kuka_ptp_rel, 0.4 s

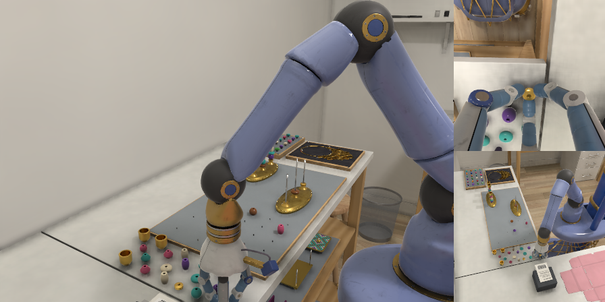R joints -21 29 20 115 -15 39 -10, 389 253 835, 0 0 -100, 49 87 0, 14, tips 0 -16 146, 13 7 146, -12 7 147. Torso joints 479. Base. Camera 92 715 1330, 50 -80 -33, -85 -53 0

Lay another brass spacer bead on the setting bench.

PTP_REL {A1 -0.04, A2 0.06, A3 -0.03, A4 0.00, A5 -0.03, A6 -0.06, A7 0.04}
GRIP(14.4)
SET_thumb({thumb_x 0.0, thumb_y -5.7, thumb_z 2.1})
SET_index({index_x 5.0, index_y 2.5, index_z 2.1})
SET_middle({middle_x -4.6, middle_y 3.0, middle_z 2.1})
